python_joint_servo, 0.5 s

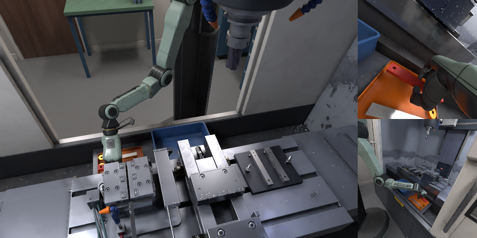R joints 16 19 76 32 -67 -52, 687 -56 788, 8 5 -100, 86 50 9, 10, tips 22 37 129, 23 79 131, 8 53 77, -13 50 68. Torso joints 669. Base. Camera 1119 414 1730, -64 -26 -73, -39 92 2
arm.servo_j([0.287, 0.337, 1.323, 0.564, -1.164, -0.908])
arm.gripper.move(0.010)
arm.move_thumb(0.022, 0.037, 0.129)
arm.move_index(0.023, 0.079, 0.131)
arm.move_middle(0.008, 0.053, 0.077)
arm.move_ring(-0.013, 0.050, 0.068)
torso.move(0.669)
base.move(0.000, 0.000, 0.000)

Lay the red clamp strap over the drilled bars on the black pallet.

arm.servo_j([0.300, 0.318, 1.417, 0.592, -1.202, -0.891])
arm.gripper.move(0.000)
arm.move_thumb(0.024, 0.050, 0.123)
arm.move_index(0.026, 0.065, 0.124)
arm.move_middle(0.008, 0.054, 0.075)
arm.move_ring(-0.013, 0.051, 0.067)
